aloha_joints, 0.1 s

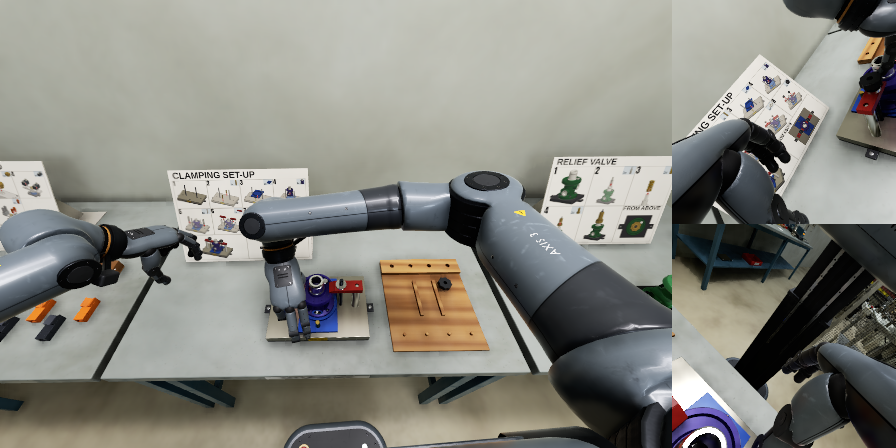R joints 79 22 -81 93 117 -90 -104, 375 62 154, 0 -1 -100, -99 -13 0, 96, tips 26 -11 122, 29 106 123, 6 107 124, -13 40 67. L joints -26 92 12 132 80 -41 7, 459 321 223, 0 0 -100, -85 53 0, 57, tips 17 -10 124, 27 -84 125, 6 -84 125, -13 -40 67. Torso joints 792. Base. Head -4 47. Camera 130 -6 688, 68 -4 -73, -6 -100 0
[-0.462, 1.611, 0.203, 2.311, 1.388, -0.708, 0.114, 0.60, 0.017, -0.010, 0.124, 0.027, -0.084, 0.125, 0.006, -0.084, 0.125, -0.013, -0.040, 0.067, 1.380, 0.387, -1.421, 1.622, 2.035, -1.566, -1.815, 1.00, 0.026, -0.011, 0.122, 0.029, 0.106, 0.123, 0.006, 0.107, 0.124, -0.013, 0.040, 0.067, 0.792, 0.000, 0.000, 0.000, -0.064, 0.819]

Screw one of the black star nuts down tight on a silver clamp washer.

[-0.459, 1.612, 0.198, 2.302, 1.398, -0.706, 0.103, 0.60, 0.017, -0.009, 0.124, 0.027, -0.084, 0.125, 0.006, -0.084, 0.125, -0.013, -0.040, 0.067, 1.386, 0.323, -1.413, 1.568, 2.034, -1.572, -1.810, 1.00, 0.017, -0.016, 0.119, 0.029, 0.106, 0.123, 0.006, 0.107, 0.124, -0.013, 0.040, 0.066, 0.792, 0.000, 0.000, 0.000, -0.065, 0.819]
